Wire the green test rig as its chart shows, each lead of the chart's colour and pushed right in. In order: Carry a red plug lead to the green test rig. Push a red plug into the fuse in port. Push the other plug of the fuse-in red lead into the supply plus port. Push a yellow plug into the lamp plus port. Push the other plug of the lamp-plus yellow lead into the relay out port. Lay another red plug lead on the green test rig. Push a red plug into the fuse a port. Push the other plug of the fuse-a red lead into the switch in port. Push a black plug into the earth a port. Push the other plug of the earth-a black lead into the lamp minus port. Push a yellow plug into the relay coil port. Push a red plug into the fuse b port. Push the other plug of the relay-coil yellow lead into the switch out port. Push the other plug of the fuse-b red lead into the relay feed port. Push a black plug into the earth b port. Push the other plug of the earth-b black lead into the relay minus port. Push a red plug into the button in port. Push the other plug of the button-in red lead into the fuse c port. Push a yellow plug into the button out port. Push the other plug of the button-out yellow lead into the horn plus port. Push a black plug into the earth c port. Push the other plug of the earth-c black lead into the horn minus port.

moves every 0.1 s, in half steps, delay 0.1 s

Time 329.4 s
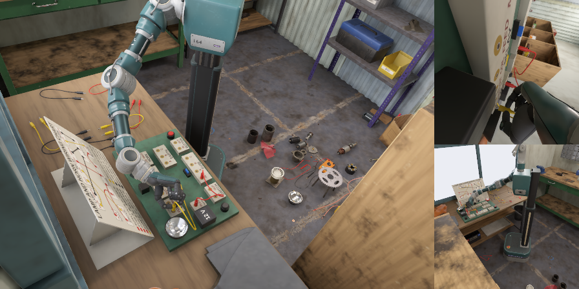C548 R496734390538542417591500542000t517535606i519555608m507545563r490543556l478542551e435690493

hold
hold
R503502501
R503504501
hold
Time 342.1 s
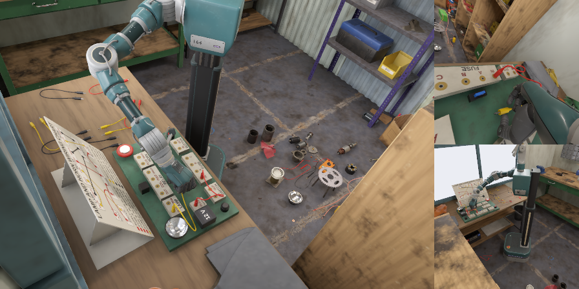C548 R499744417498600493593500464012t517527606i518566608m506543574r490541566l479539559e427664483

R502508499
R503508501
R503510501
hold
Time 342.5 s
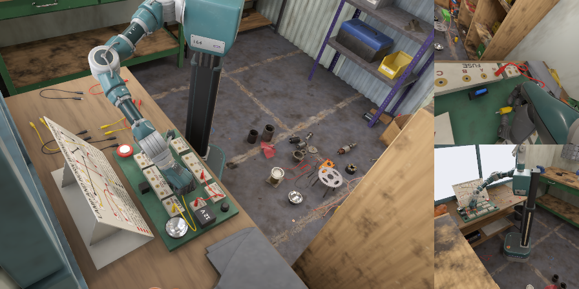C548 R499746416497600494594500465012t517527606i518566608m506543574r490541566l479539559e428666483

hold
R503500501
hold
R501502504
R501502504
Ri499501500
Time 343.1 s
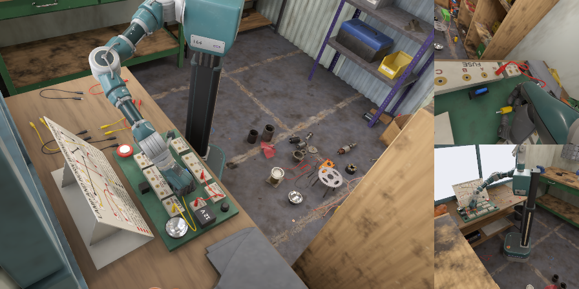C548 R499746416497600493594500465012t517527606i518566608m506543574r490541566l479539559e428666483

R501504504
hold
R503500501
hold
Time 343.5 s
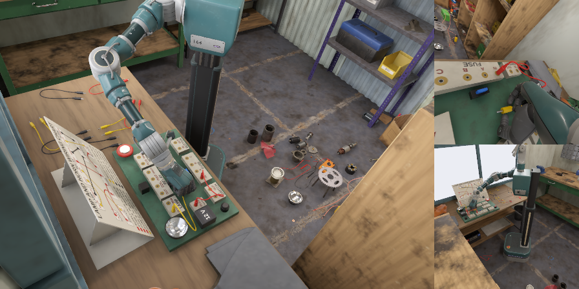C548 R499746416497600494594500465012t517527606i517566607m506543574r490541566l479539559e428666483

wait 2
Ri499501501
hold
Rt500501500i499500501
R501500504t500505500i500496501
hold
R501500502i500495500
Rt500502500i500495500
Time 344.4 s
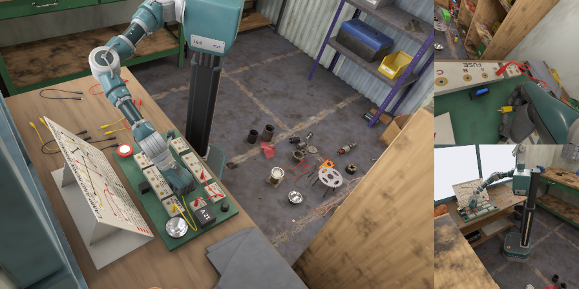C548 R499746416497600493594500465007t517531606i518563608m506543574r490541566l479539559e428666483

Ri500495500
Rt500502500i500498500
R501502504t500500499i500499499
Rt501503498i501496498m500500497r500500498l500500498
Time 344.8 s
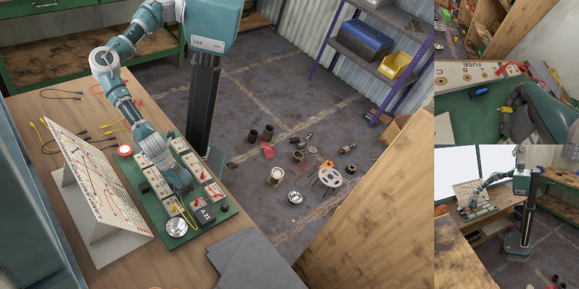C548 R499746416497600494594500465004t517533607i518560608m506543574r490541566l479539559e428666483

Rt501505497i501494497r500500497
Rt501505497m500500497l501500497
Rt501506498i501494498m500500497r500500497
Rm500500497r500500497l501500498
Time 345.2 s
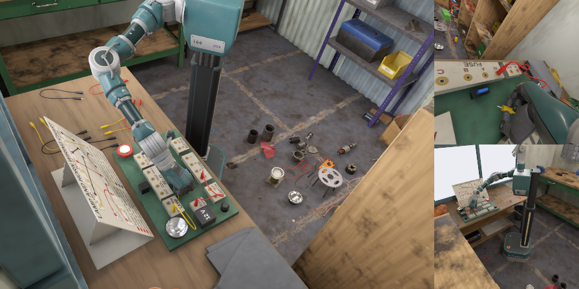C548 R499746417497600494594500465001t518535605i519558607m506543570r490541562l479539556e428666483

Rt500506498i501493498m500500497l500500498
Rm500500497r500500497l500500498
Rt500507497i501493497m500500497l500500498
R503500501m500500497r500501497l500501498
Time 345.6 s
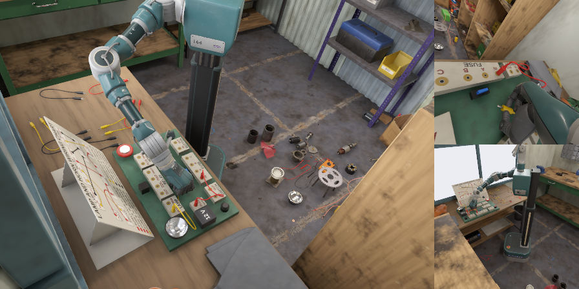C548 R499746417497600494594500465000t518535605i518557607m506543566r490540559l479540553e428666483

R503498501
R501496502i501492497m500501498r500501498l500501499
R501490502
R501484502
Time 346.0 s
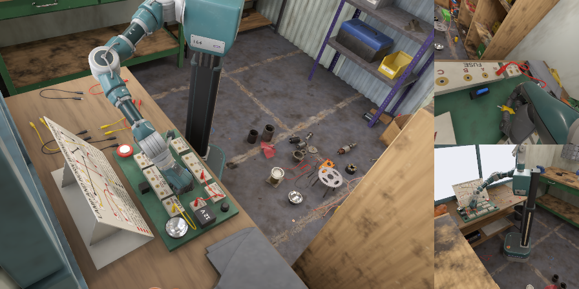C548 R499746417497600494594500465000t518535606i518557608m506544564r490541557l479541552e428666483

R503474501m500501499r499501499l500501499
R503466503
R504464505500496500500
R501468510500492500500
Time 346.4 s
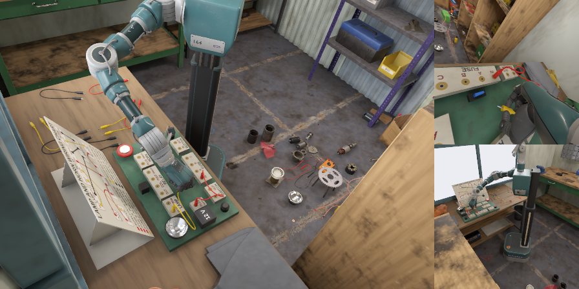C548 R499741417497600493594500465001t518535606i518557608m506545563r490542556l478542551e427663483

R500472519500488500500
R496474531500486500500
R493478542500486500500
R491482549500486500500e469486519
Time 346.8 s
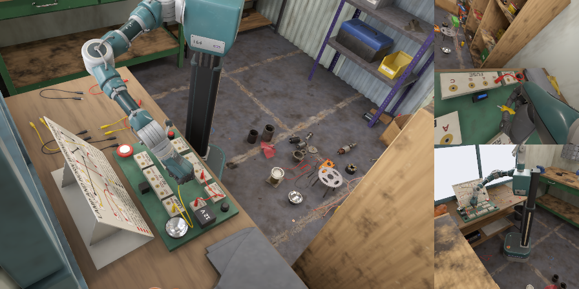C548 R498735421498600493596500474001t518535606i518557608m506545562r490542556l478542551e423661484

R490486550500486500500
R486490547500486500500
R485496543502484499500
R483502542502484499500
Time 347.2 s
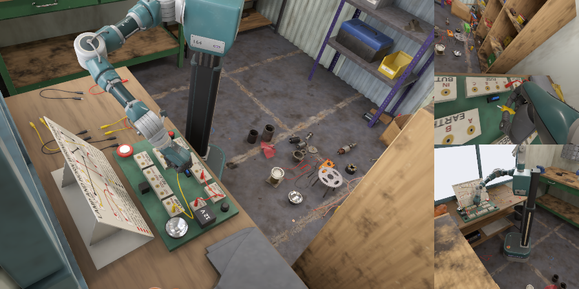C548 R495733432499600493599500485001t518535606i518557608m506545562r490542556l478542551e415659490

R480504541502486499500
R476504540503486501500t501506498i502492495r500501500
R474506541503486501500
R475508538502486499500
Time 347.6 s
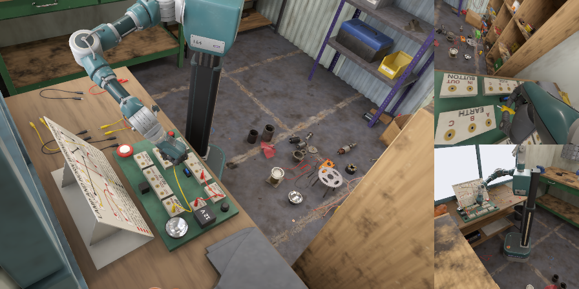C548 R491733439500600494600500494001t518535606i519557608m506545562r490543556l478542551e412659494

R478512535502486499500e483502518
R481514530502486499500
R483520525501490502500
R486526522
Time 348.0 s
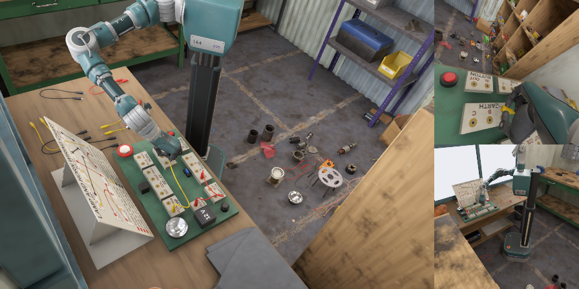C548 R486736445501600494600499504001t518535606i519556608m506545562r490543556l478542551e408660498

R491526516
R495520510
R499512504
hold
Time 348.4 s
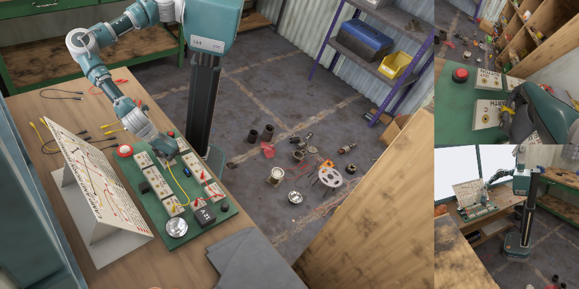C548 R484741448500600495600500505001t518535606i519556608m506545562r490543556l478542551e407662500

R503500501
hold
hold
hold
R503500501
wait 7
Rt500504499i500496498
Rt500501500i500499500
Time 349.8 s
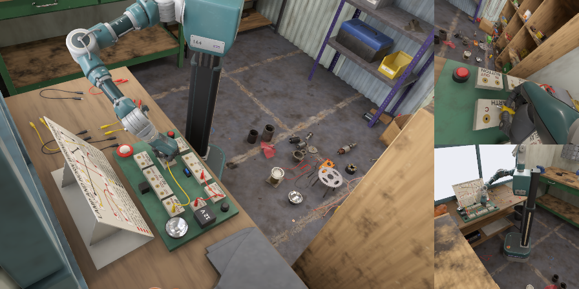C548 R484742448500600495600500505001t518535606i519556608m506545562r490543556l478542551e407663500

Rt500499500i500501500
Rt500498500i500502500
Rt500498499i500502499
Rt500497500i500503500
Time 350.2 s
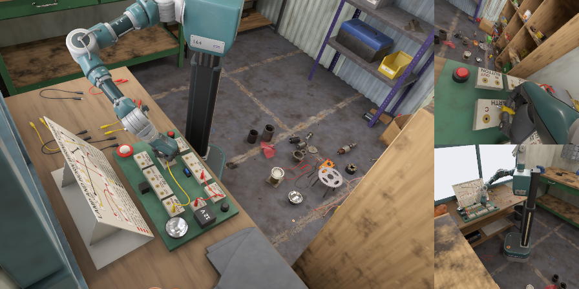C548 R484741448500600495600500505004t518533607i519558608m506545562r490543556l478542551e407663500

Rt500497500i500503500
Rt500499500i499504500m500499505r500498503l500498504
Rm500498507r500497504l500499503
Rm500499508r500498506l501498505
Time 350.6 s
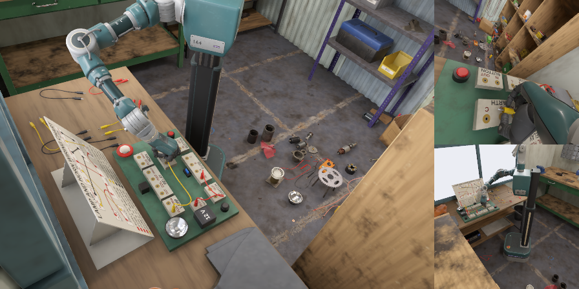C548 R484742448500600495600500505008t518530606i518563608m506544565r490542558l478541553e407663500

R503498501502500499500m500500506r500500504l500500503
R504498501506498500500m500500504r500500502l500500503
R504498499515496501500m500500503r500500502l500500502
R503498497522494503500r500500502
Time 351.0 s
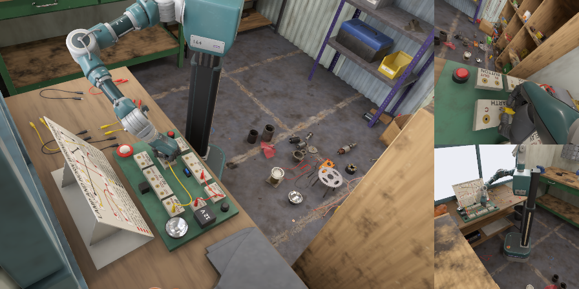C548 R484741448500600496600500505008t518530606i518564608m506543572r490541563l478540557e407663500

R503498497527494504500r500500502l501500501
R503500497529494505500r500500502l501500501
R503500497528494503500
R504498499527494504500l500499501
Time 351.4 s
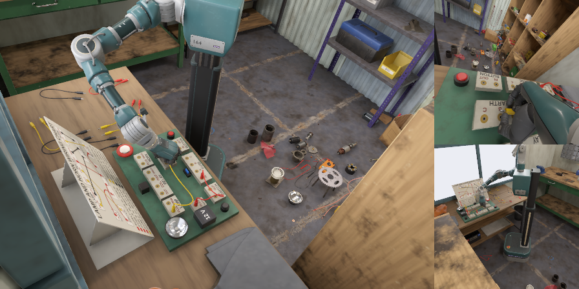C548 R484741448498599514600501509008t518530606i518564608m506543574r490540565l479540558e413664494

R504498499527494504500e542502467
R504498499529494505500
R505500496529494505500
R504502499528492503500
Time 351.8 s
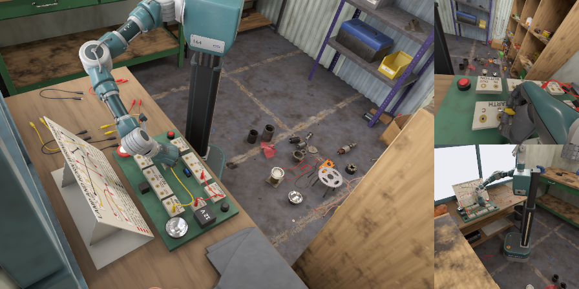C548 R484741448495594533599500513008t518530606i518564608m506543574r490540566l478539559e421665487

R504500499524494502500
R502500499518496502500
R503500501511498502500
R503500501505498502500
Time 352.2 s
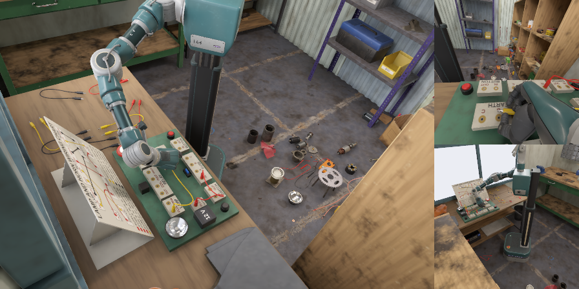C548 R484741448492587549598499517008t518530606i518564608m506543574r490540566l478539559e430668483

hold
hold
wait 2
R503500501500498500500
R503500497503494501500
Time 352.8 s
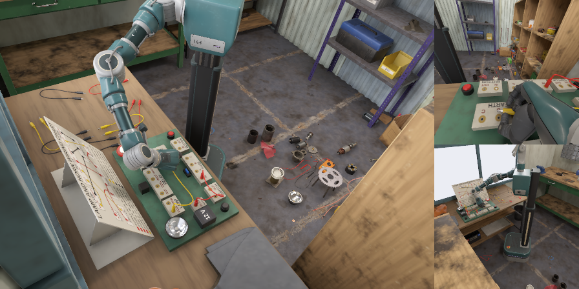C548 R484741448491586551598500518008t518530606i518564608m506543574r490540566l478539559e432668482

R506500494505490502500
R506498494505488502500
R505500496505488502500
R503500497505488502500
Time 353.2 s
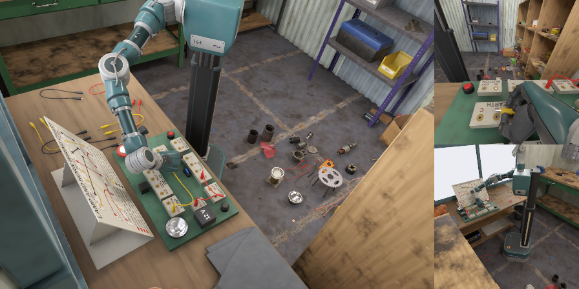C548 R485741446486584553597500525008t518530606i518564608m506543574r490540566l478539559e439669479

R504502499507488502500
R504500499507488502500
R504500499505490502500
R504500499503490503500
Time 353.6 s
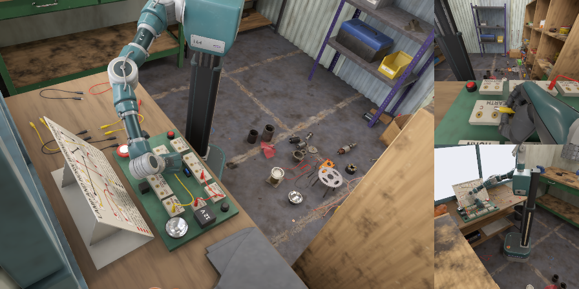C548 R485741446481581555594500533008t518530606i518564608m506543574r490540566l478539559e447670476

R503502501
R501502504503496501500
R499502503
R501502504500500500500
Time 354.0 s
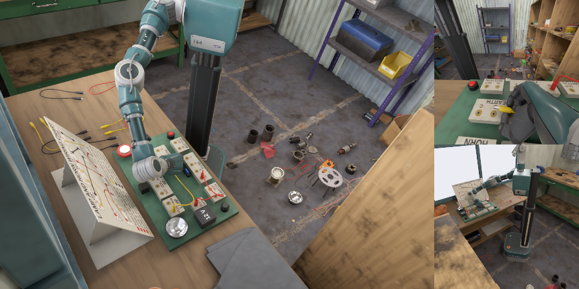C548 R485741445478580556593500537008t518530606i518564608m506543574r490540566l478539559e449671476

Rt499500500
R501504502i499500500
R503498501
hold
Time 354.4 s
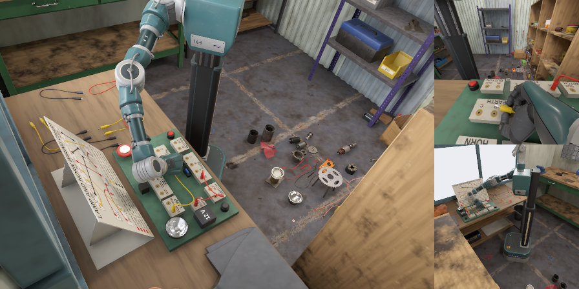C548 R485742445478580556593500537008t518531606i518563607m506543574r490540566l478539559e450671476

R501500502
hold
hold
hold
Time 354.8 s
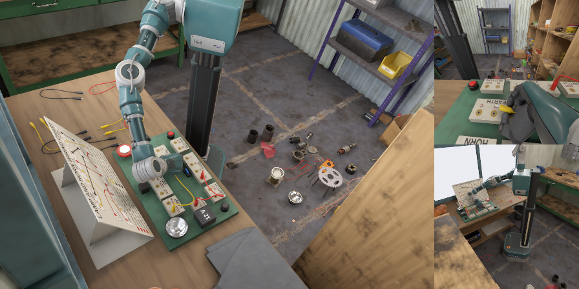C548 R485742445478580556593500537008t517531606i518563608m506543574r490540566l478539559e450671476

Rt500505500i501495500
hold
hold
Ri500495500
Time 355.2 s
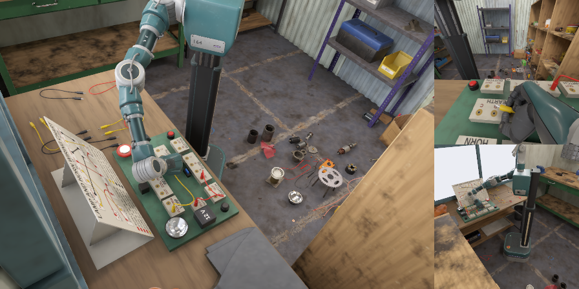C548 R485742445478580556593500537003t518534606i518560608m506543574r490540566l478539559e450671476

Rt500498499i500499499
Rt500501498i500496498m500500498r500500498l501501498
R501502504t501505497i501494497m500500497r500500497
Rt500504498i500497498m500500497r500500497l501500497
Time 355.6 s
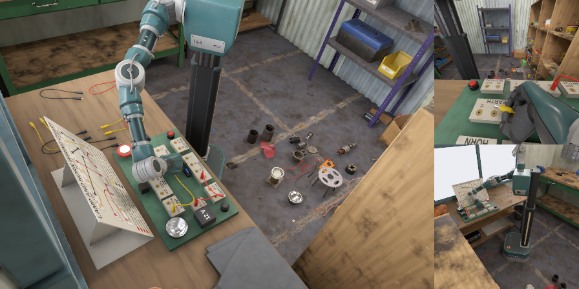C548 R485742445478580556593500537002t518533605i518558607m506543574r490540565l479539559e450671476

Rt500504499i500497499m500500497r500500497l500500498
Rt500503500m500500497r500500497l500500498
Rm500500497r500500497l500500498
Rt500503499m500500497r500500497l500501498
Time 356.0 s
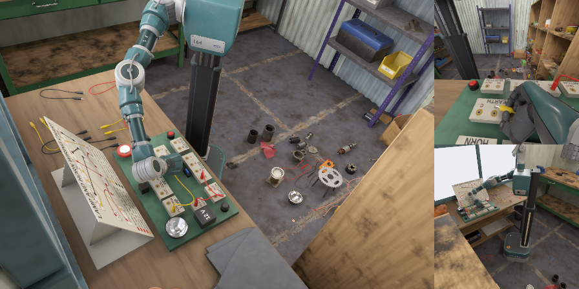C548 R485742445478580556593500536001t518535605i519557607m506544569r490540561l479540555e450671476

Rt500504498i501496498m500500497l501501498
R501500504503500501500t500505498i501495498m500500497r500501498l500501498
R503500503505500502500t500506497i501494497m500500497r500501498l500501498
R503500503508500504500t501506497m500501498
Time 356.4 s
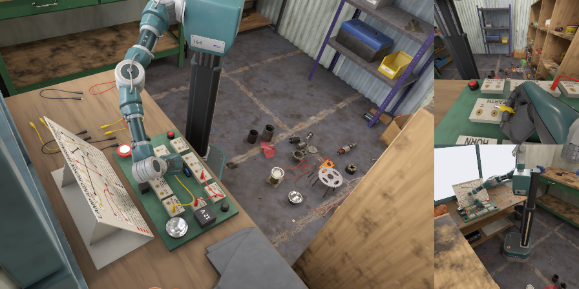C548 R484742446478580556593500536000t518535605i519557607m506544566r490540559l479541553e450671476

R503500503510500505500t501507497i501493497r500501498l500501498
R503500501510498505500m500501499
R501500502510498505500r500501499
R501500502510500505500
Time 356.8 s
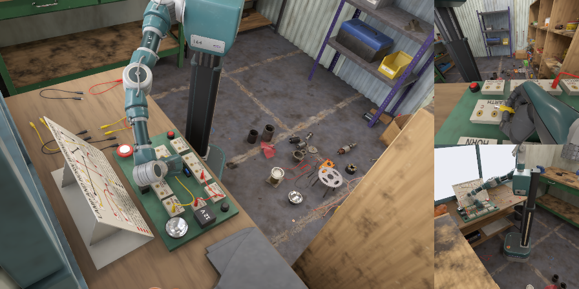C548 R485742446476575561593500537001t518535605i519557607m506545563r490542556l478542551e457673475

R501500504508500504500e598518503
R503498508505500502500e589514506
hold
hold
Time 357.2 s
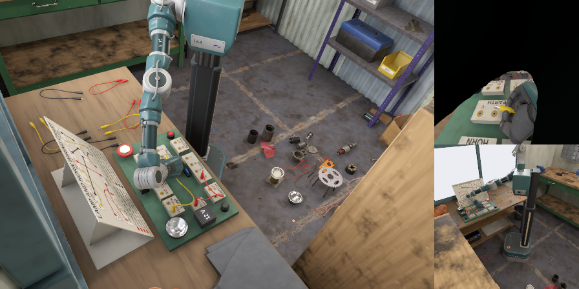C548 R485741446475571566593500536001t518535605i519557607m506545563r490542556l478542551e474676475

Rt500506498r499501500
Rt500504499i501496499
Rt500503499l500500501
Rt500505498i501495498
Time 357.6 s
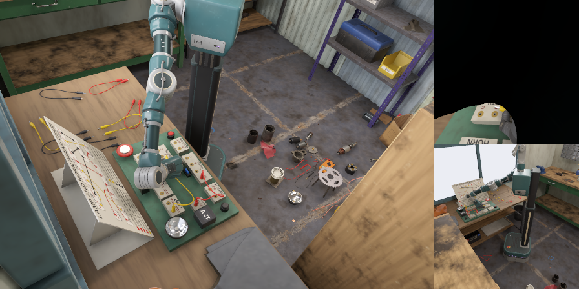C548 R485741446474571566593500537001t518535606i519557608m506545563r490543556l478542551e475676475

R501498504t500506498i501494497
R501494504t501507497i501493496e443492494
R500486506i501494497l501500500
R498478507t500504499i500496499
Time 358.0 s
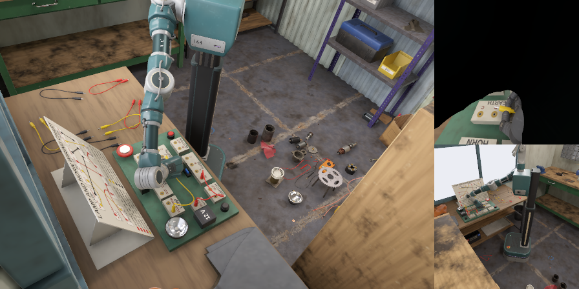C548 R485741445474571565593500537001t518535606i519556608m506545563r489543556l478542551e471675475

R500476506t500504498i501496498
R503476503t500504499
R503480503m500500501r500500501l500499501
R503488503m500500502
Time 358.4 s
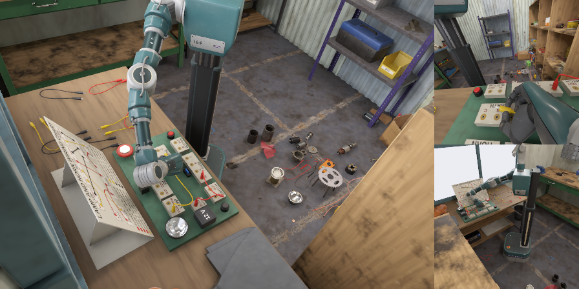C548 R484737446474571565593500537001t517534606i519557608m506545563r489543556l478542551e459672474

Ri500496498
hold
R501498504
hold
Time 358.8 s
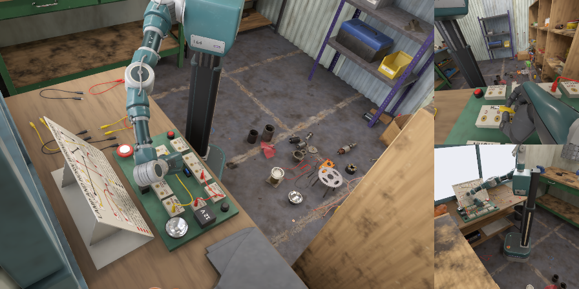C548 R484736446474571566593500537001t517534607i518556608m506545565r490543557l478541552e458671474

hold
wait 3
R502498506
hold
hold
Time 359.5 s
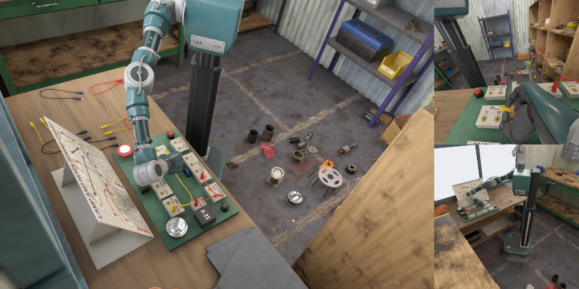C548 R484736446474571566593500537001t517534607i518556608m506545565r490543557l478541552e457671474

hold
R503494503
R503492503
R503486501496502499500
R503480497490506497500
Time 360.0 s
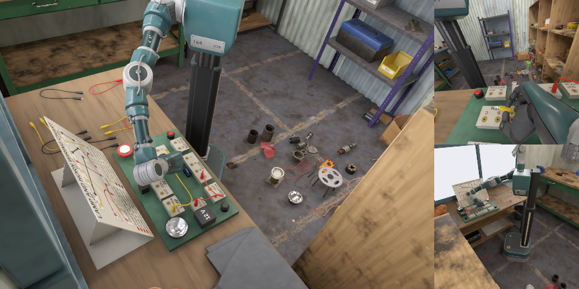C548 R484735446474571566593500537001t517534607i518556608m506545565r490543557l478541552e456671474

R502468493482510496500e440466504
R503462490477512495500
R502470493484510497500
Rl501500500
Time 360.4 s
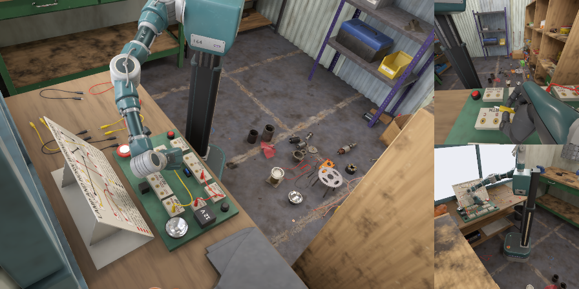C548 R485730444479578559595502532001t517534607i518556608m506545565r490543557l478541552e444664475

hold
hold
hold
hold
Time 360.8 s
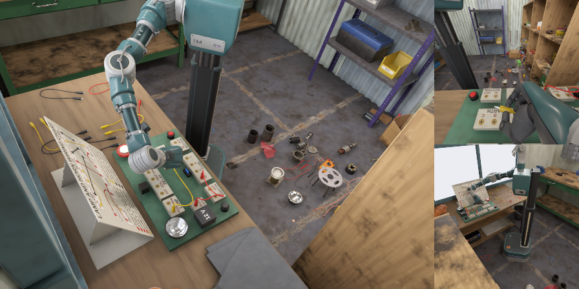C548 R485729443481580557596502529001t517534607i518556608m506545565r490543557l478541552e442663476

R502480495486506496500t500506497i501494497
R506462485475514494500m500500499r500500499
R502454480468518492500t501507497i501493497l500500499
R502460482468518492500i501494497m500500498
